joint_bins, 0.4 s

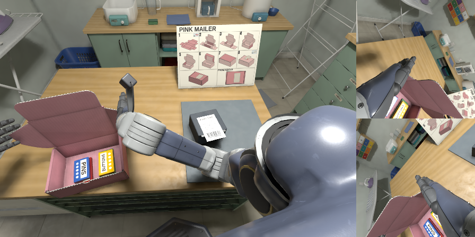R joints 15 28 -56 125 -10 -92 143, 486 -17 1094, 68 69 -25, 50 -68 -54, 29, tips 55 104 75, 27 144 97, 4 153 102, -18 148 94, -40 123 85. L joints 54 43 -43 98 70 -77 76, 554 182 1096, 17 -96 -24, -80 -28 53, 30, tips 56 -104 74, 27 -144 97, 5 -154 102, -18 -148 92, -40 -122 85. Torso joints 616. Base. Head -32 52. Camera 97 -39 1471, 52 -33 -79, -53 -85 0

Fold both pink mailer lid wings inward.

122 128 126 130 122 123 132 77 128 128 128 128 128 128 128 128 128 128 127 129 128 128 128 132 123 128 136 127 124 130 80 128 128 128 128 128 128 128 128 128 127 130 131 128 128 128 128 128 128 128 128 128
